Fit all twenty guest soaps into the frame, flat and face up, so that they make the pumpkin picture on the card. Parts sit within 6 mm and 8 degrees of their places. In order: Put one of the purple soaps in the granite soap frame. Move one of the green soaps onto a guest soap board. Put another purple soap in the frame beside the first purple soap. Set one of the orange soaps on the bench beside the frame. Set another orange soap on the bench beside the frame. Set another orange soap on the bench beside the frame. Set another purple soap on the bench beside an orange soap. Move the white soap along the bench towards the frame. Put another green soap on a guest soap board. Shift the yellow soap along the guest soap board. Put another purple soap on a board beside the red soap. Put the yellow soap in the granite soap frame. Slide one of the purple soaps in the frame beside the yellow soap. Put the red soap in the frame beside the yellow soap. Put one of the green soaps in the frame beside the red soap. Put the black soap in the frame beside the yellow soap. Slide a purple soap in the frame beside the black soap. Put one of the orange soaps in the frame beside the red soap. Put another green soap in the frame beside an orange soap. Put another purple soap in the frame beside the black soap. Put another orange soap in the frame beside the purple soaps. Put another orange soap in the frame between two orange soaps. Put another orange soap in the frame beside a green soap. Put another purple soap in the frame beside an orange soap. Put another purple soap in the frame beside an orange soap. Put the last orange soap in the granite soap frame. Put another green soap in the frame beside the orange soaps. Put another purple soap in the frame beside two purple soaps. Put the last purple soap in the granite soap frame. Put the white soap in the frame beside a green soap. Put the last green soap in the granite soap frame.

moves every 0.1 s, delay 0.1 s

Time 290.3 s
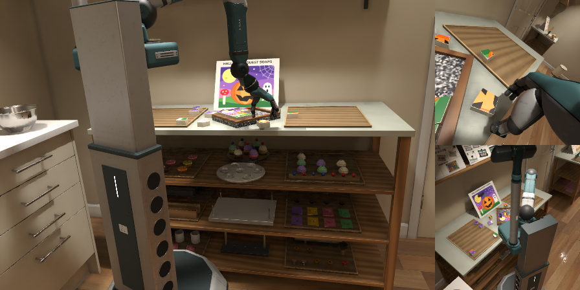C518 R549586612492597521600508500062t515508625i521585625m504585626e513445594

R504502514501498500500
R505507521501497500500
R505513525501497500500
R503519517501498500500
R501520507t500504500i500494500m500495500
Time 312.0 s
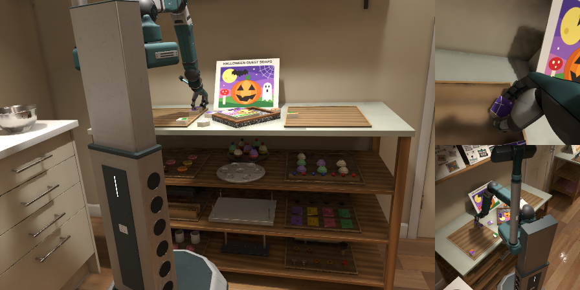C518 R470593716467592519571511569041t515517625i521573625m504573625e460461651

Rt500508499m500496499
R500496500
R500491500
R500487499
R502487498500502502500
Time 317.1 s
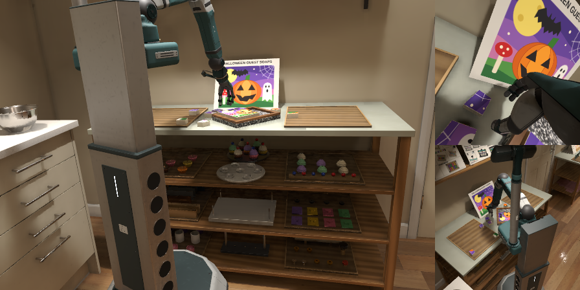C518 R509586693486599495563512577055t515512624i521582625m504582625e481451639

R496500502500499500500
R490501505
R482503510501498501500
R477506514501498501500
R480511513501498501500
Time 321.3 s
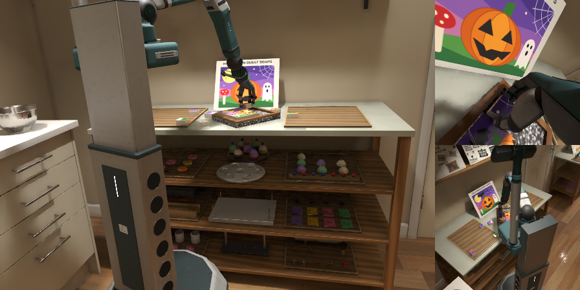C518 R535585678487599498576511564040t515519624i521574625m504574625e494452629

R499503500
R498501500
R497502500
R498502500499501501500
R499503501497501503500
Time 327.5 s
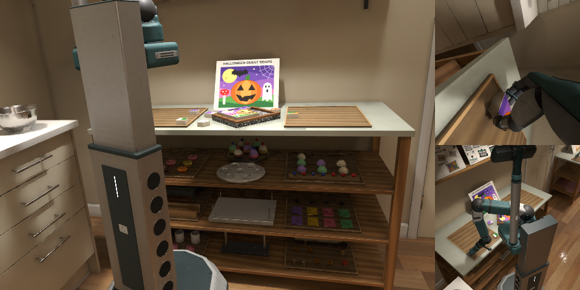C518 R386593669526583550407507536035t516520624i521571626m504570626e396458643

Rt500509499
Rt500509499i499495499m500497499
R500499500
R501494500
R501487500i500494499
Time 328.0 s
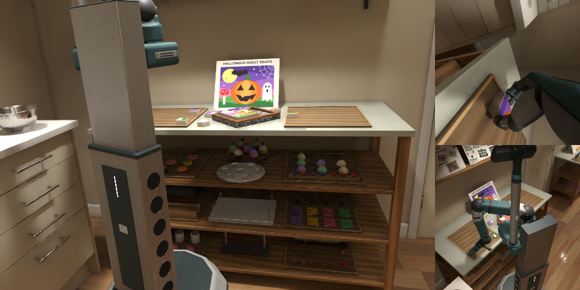C518 R386593669526583550407507536034t515521624i521570625m504570625e396458643

R502480499499501501500
R505478500498503501500
R515485502494511504500
R527494505490520508500
R540497507486530511500
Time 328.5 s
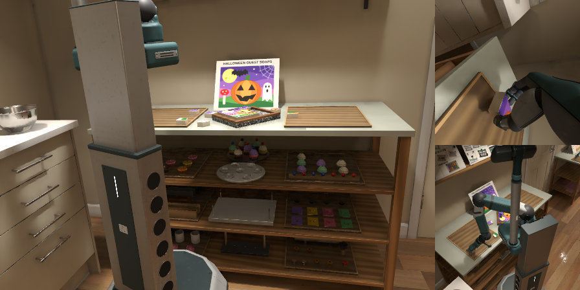C518 R391585669527587541412505547034t515521624i521570626m504570625e400448641

R550498508483538514500
R555498507483542515500
R558499507484544515500
R560499508484546515500
R560499508486546514500
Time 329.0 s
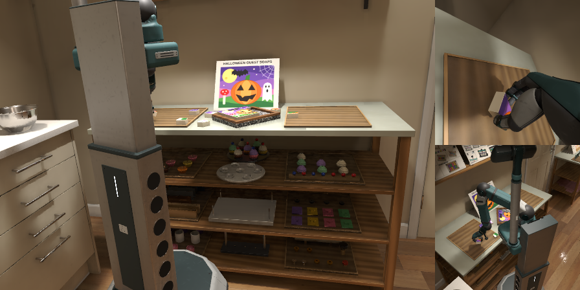C518 R417585670514599495466509593034t515521624i521570626m504570625e421442646

R555500505489542512500
R547500503491536510500
R532500502494524506500
R518500502497512503500
R508499501
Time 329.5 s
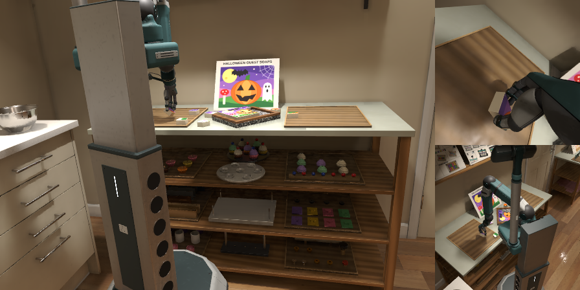C518 R438584671485597478524525594034t515521624i521570626m504570625e442439647

R504499500500501500500
hold
hold
hold
hold
R500502500
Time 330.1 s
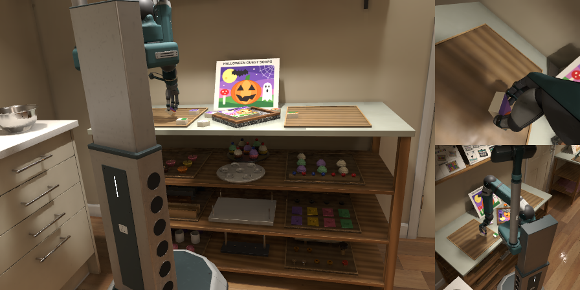C518 R440584671485596478526525593034t515521624i521570626m504570625e443439646

R500504500
R500508500
R500511500t501506499i500496499m500498499
R500508500t500502500i500499500m500499500
R500504500t500499500i500501500m500501500
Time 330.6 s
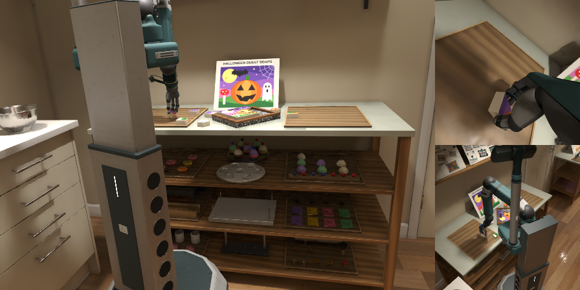C518 R440588671485596478526525593034t515521624i521570626m504570625e443442648

Rt500497500i500503500m500503500
Rt500495500i500505500m500505500
Rt500491500i500511500m500511500
Rt500494500i500508500m500509500
Rm500505500
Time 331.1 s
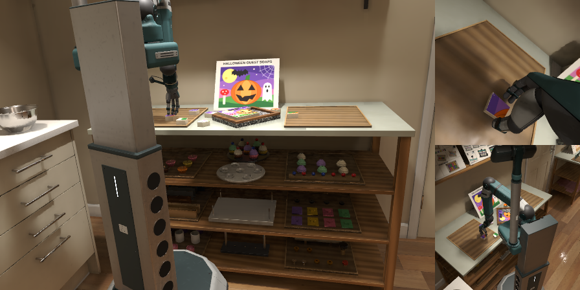C518 R440589671485596478526525593050t515514625i521579626m504579626e443443648

hold
R500501500502501501500
R499503499504503501500
R497509498509506503500
R495512497513508504500t500506500i500495500m500495500
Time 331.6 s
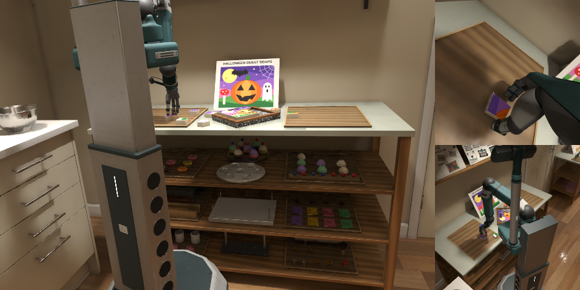C518 R439590672483597484528521594054t515512625i521581626m504581625e443444649

R496510497510505503500
R499505499504502501500t500506500i500495500m500495500
R500502500t500505500i500494500m500495500
Rt500504500i500494500m500495500
Rt500504500i500494500m500495500
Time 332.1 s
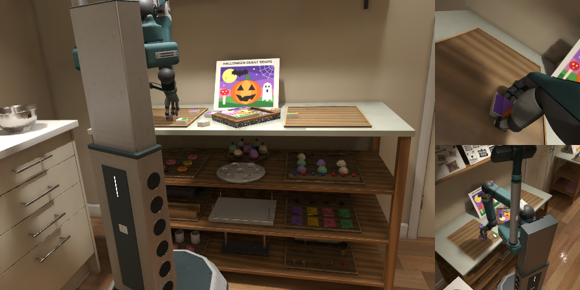C518 R438593671479598496534511593041t515519625i521575626m504575625e443451651

Rt500504500i500494500m500495500
Rt500501500i500498500m500499500
Rt500505499i500497499m500499499
Rt500509498i500495498m500498499
hold
R500499500t501509498i499494499m500496499
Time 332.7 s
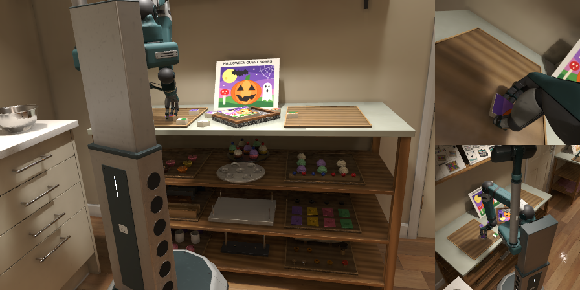C518 R438593671479598496534511593035t515521625i521570625m504571625e443451651

R500494500
R500487499
R501476499
R505467500500502500500
R519473499500506500500
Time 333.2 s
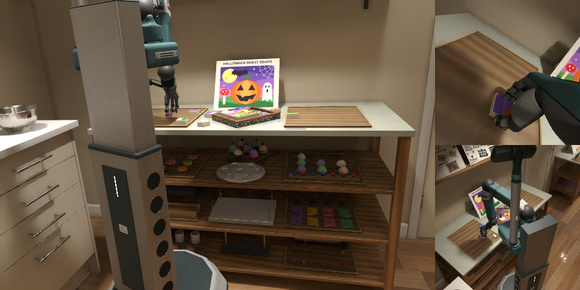C518 R438587671479598496534511593034t515521624i521570626m504571625e443445649

R536486498500510500500
R554495499500514500500
R567499499500517500500
R573501499500519500500
R575501499500519499500
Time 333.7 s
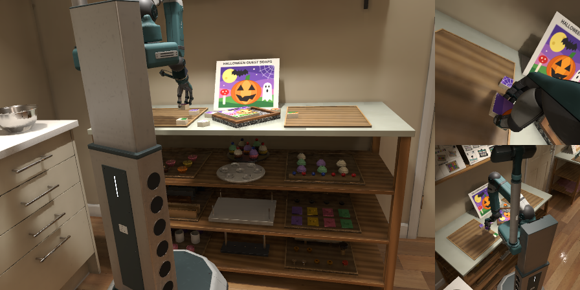C518 R460580671479598501553511584034t515521624i521570626m504571625e458438643

R576501498500517499500
R578500498500517499500
R579499497500516499500
R578499497500514499500
R577500496500513499500t499508499i500493499
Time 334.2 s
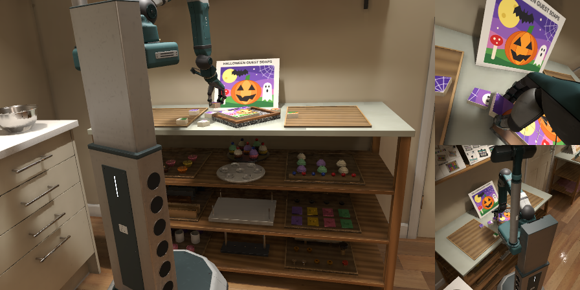C518 R496580670480598507576511564034t515522624i521570626m504571625e481439633

R575501496501513499500
R568501497501511499500
R558500499500508499500
R539500499500505499500
R521499498
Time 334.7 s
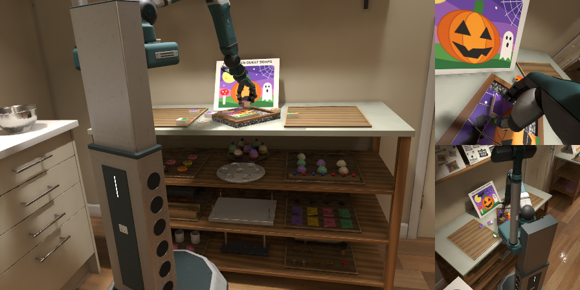C518 R536580669482598512589511544034t514521624i521569626m504570625e496445624

R509499498
hold
hold
hold
R500502500501501500500t502509498m501497499
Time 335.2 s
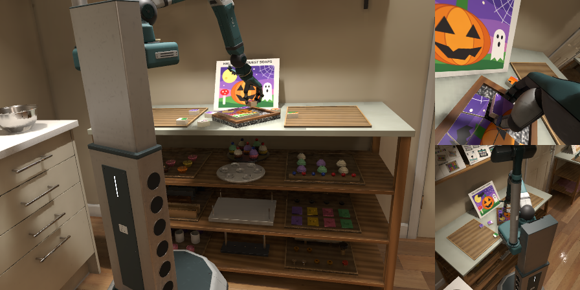C518 R542580669484598512590510543034t514521624i521569626m504570625e498447622

R500504500501502500500
R500509500
R500513500500501500500
R500513500
R499510500
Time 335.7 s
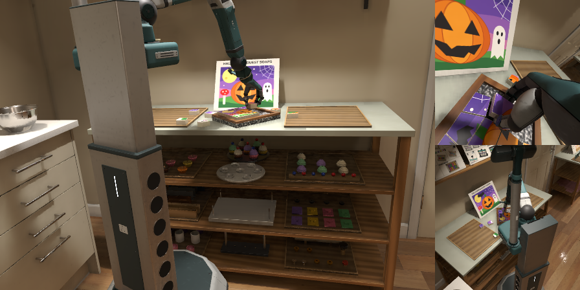C518 R542584669483598514591510541034t515521624i521569626m504570625e499450623

R498507500
R498503500500500500500
R497501500
R497502500
R498502501499500501500
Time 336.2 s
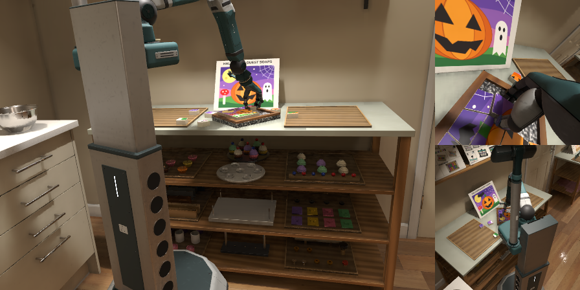C518 R541587669483598514591510541034t515521624i521569626m504570625e499452624

R499502501497501504500
R502503502493501508500
R504504503490500512500t501506500i500495499m500498500
R504503503492500509500t500502500i500498500m500499500
R502502501t500499500i500501500m500501500
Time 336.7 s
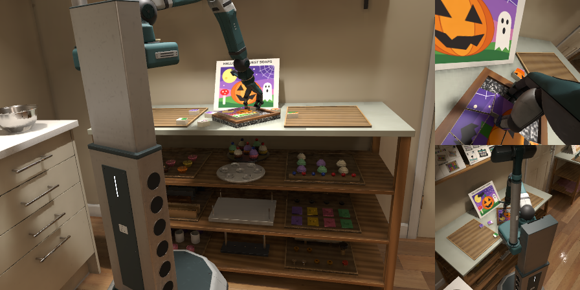C518 R541588669474596507590521539034t515521624i521570626m504570625e499454624

Rt500498500i500504500m500504500
Rt500496500i500505500m500506500
Rt500492500i500510499m500508500
Rt500494500i500507500m500505500
Rt500498500
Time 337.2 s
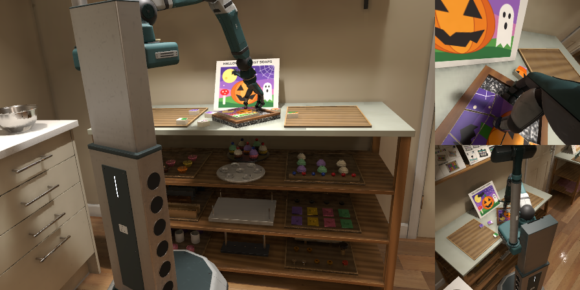C518 R541589669469595502588528538042t515517624i521574626m504575625e500455624

R500500500t500501500i500500499
R500499500i500499500
R500494500
R500488501
R502483501
R505483502500498499500t500496500i500504500m500505500
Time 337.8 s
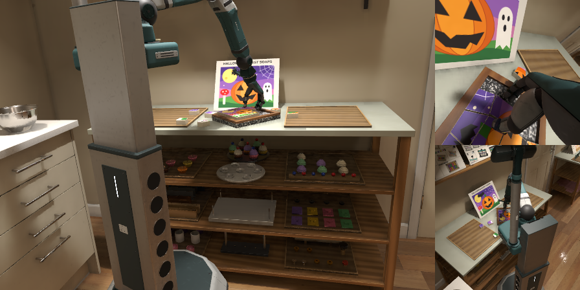C518 R541586670469595502588528538050t515514624i521579626m504579625e499453624

R518488506499495497500
R533496510499492495500
R549501514498487492500
R559503516497484489500
R558507515497485489500
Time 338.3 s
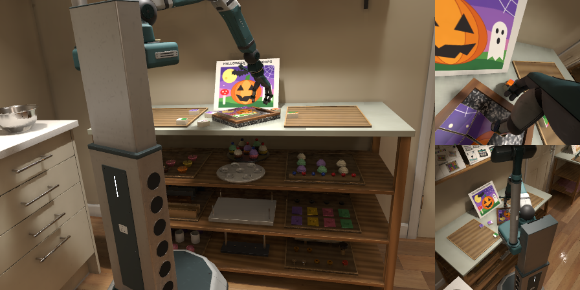C518 R555581673477597496585522549058t515511624i521583626m504584625e502456623

R550511513497487490500
R533510508498491493500
R517507504500496496500
R506503501500498498500
hold
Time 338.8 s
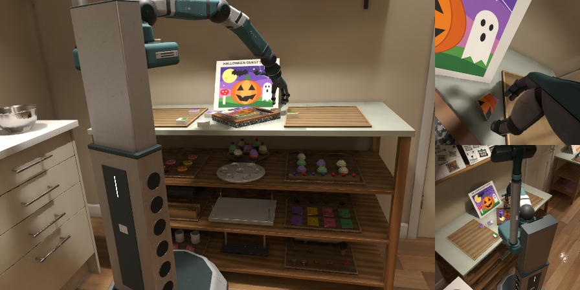C518 R578585678491599488576514564058t515511624i521583626m504584625e506477621

R500501500501500499500
hold
R500500500500500500500
hold
hold
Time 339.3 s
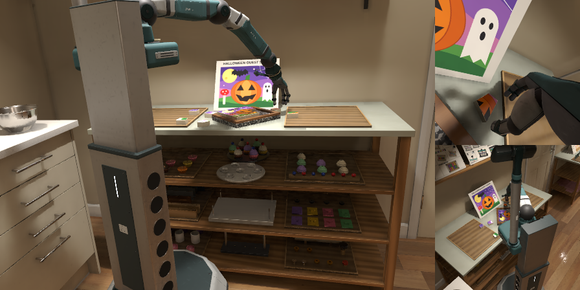C518 R578586679493599488576513564058t515511624i521583626m504584625e506477621

R497501502
R494503506500499500500
R491507509500497500500
R489513510500497500500
R493519507
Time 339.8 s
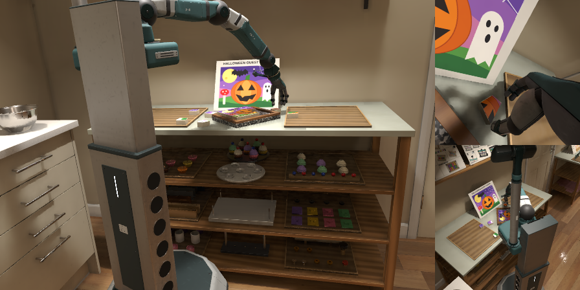C518 R576588681493599488574513566058t515511624i521583626m504584625e505478622

R497521503t500506500i500496500m500495500
R499515501
Rt500506500i500496500m500495500
R500501500t500504500i500494500m500495500
Rt500504500m500495500
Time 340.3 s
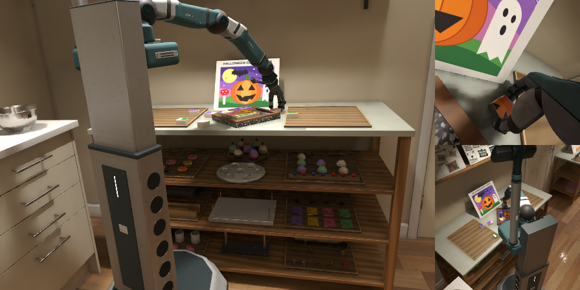C518 R574596683493599488573513567049t515515624i521580626m504580626e504487623

Ri500494500m500495500
Rt501500500i500498500m500499500
Rt501505499i500496499m500499499
Rt501509499i500495499m500498499
hold
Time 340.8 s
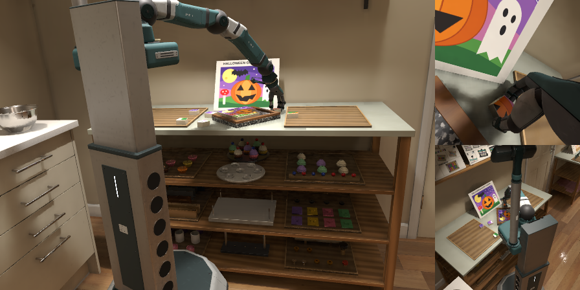C518 R574596683493599488573513567043t515517624i521574626m504575626e504487623

R500500500t500508499i500495499m500496499
R500499500
R500494500
R500486500
R499473499
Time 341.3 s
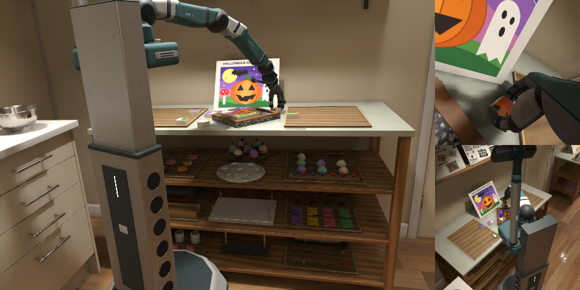C518 R574594683493599488573513567040t515519624i521573625m504575625e504486623

R496464497
R487470488500500500500
R475482477
R463492465500501500500
R456498458501502500500
